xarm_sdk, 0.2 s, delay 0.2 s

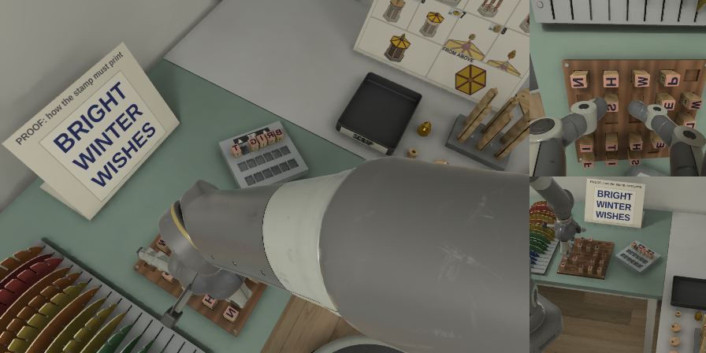R 489 229 72, 6 3 -100, 89 44 7, 25, tips 0 -25 176, 30 123 158, 0 23 178, -30 124 157. Camera 310 263 749, 40 -28 -87, -51 -86 5
arm.set_servo_cartesian([488.5, 229.2, 72.4, 176.0, -0.1, 116.4])
arm.set_gripper_position(138)
arm.move_thumb(0.0, -24.8, 176.0)
arm.move_index(30.3, 123.3, 158.4)
arm.move_middle(0.0, 23.2, 177.7)
arm.move_ring(-30.3, 124.5, 157.2)

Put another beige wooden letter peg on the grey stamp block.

arm.set_servo_cartesian([472.2, 245.2, 60.2, 176.0, -0.1, 118.4])
arm.set_gripper_position(140)
arm.move_thumb(0.0, -24.8, 175.7)
arm.move_index(30.3, 124.8, 157.3)
arm.move_middle(0.0, 23.5, 177.8)
arm.move_ring(-30.3, 124.8, 157.3)
